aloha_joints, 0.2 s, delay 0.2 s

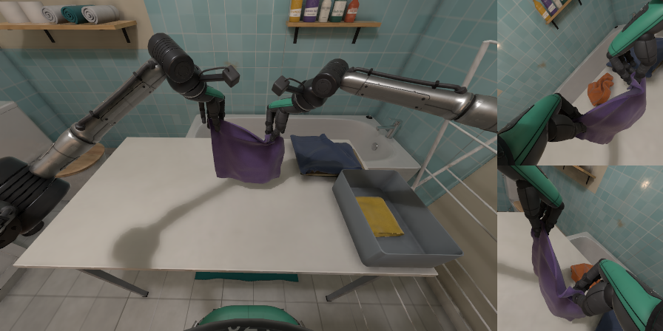R joints 97 45 -91 99 82 -53 36, 546 -68 270, -8 19 -98, 91 42 1, 0, tips 14 37 124, 21 50 125, 6 52 126, -13 47 121, -28 49 109. L joints 70 34 -51 102 51 -89 36, 545 89 301, -1 0 -100, -96 27 1, 0, tips 15 -45 125, 22 -53 127, 2 -50 126, -12 -47 122, -28 -49 110. Torso joints 315. Base. Head 0 41. Camera 110 0 574, 71 0 -70, 0 -100 0
[1.216, 0.591, -0.887, 1.782, 0.890, -1.550, 0.631, 0.00, 0.015, -0.045, 0.125, 0.022, -0.053, 0.127, 0.002, -0.050, 0.126, -0.012, -0.047, 0.122, -0.028, -0.049, 0.110, 1.696, 0.790, -1.596, 1.720, 1.440, -0.925, 0.622, 0.00, 0.014, 0.037, 0.124, 0.021, 0.050, 0.125, 0.006, 0.052, 0.126, -0.013, 0.047, 0.121, -0.028, 0.049, 0.109, 0.315, 0.000, 0.000, 0.000, -0.001, 0.721]

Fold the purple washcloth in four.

[1.169, 0.605, -0.903, 1.802, 0.858, -1.513, 0.642, 0.00, 0.021, -0.089, 0.098, 0.018, -0.024, 0.111, 0.006, -0.036, 0.118, -0.012, -0.047, 0.122, -0.028, -0.049, 0.110, 1.640, 0.783, -1.619, 1.724, 1.371, -0.873, 0.639, 0.00, 0.022, 0.078, 0.100, 0.018, 0.024, 0.111, 0.005, 0.037, 0.119, -0.013, 0.047, 0.121, -0.028, 0.050, 0.109, 0.315, 0.000, 0.000, 0.000, -0.002, 0.722]
